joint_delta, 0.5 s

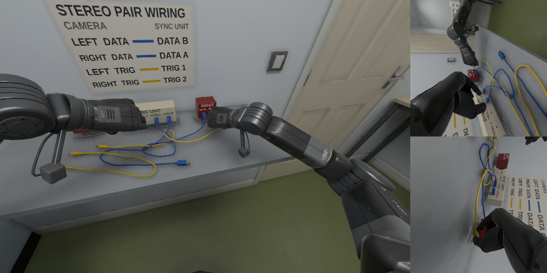R joints 63 50 -49 113 -136 58 148, 597 -202 38, 75 -28 -60, 35 94 0, 0, tips 13 37 124, 16 59 126, 7 44 67, -10 40 59, -21 40 54. L joints 103 50 -77 120 78 -53 -29, 502 88 132, 71 0 -71, 0 100 1, 10, tips 15 -29 125, 15 -64 125, 6 -44 74, -10 -40 66, -21 -40 60. Torso joints 230. Base. Camera 128 -22 396, 73 -20 -65, -24 -97 2

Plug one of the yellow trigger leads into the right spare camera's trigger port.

R546513500372835418133501t505522491i504477491m500501496r499502497l500502498 L500500500500500500500499t500499500i499499500m500500499r500500500l500500500
